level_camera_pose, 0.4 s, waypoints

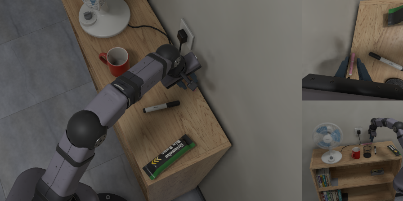R 128 1053 506, 32 93 17, -83 36 -43, 34. Camera 2202, 0 92 38, 100 0 0
R532763376532593517417536457034

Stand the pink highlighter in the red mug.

R533768377532593517417536457030
